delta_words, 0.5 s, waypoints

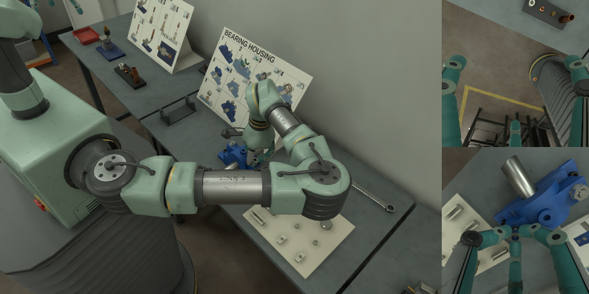R 104 693 568, 0 100 0, 45 0 89, 14, tips 0 -14 146, 13 6 146, -14 8 146. L -584 468 1065, 0 100 0, 100 0 4, 142, tips 0 82 147, 71 -41 147, -71 -41 147. Base. Camera 792, 0 75 67, 100 0 0

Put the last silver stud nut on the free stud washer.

R down 1 cw 56 close 14t500504498i496498498m504497497 L right 0 B500500500
